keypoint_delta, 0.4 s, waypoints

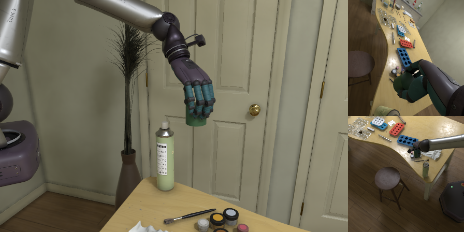R 60 206 675, 1 100 0, 60 0 -80, 46, tips 16 15 124, 21 76 125, 4 77 125, -12 69 122, -28 72 109. Camera 465, 0 31 95, 100 1 0

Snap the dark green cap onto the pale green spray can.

R423496546507500488489500512t503542486i499474493m501484496r501495499l500500500
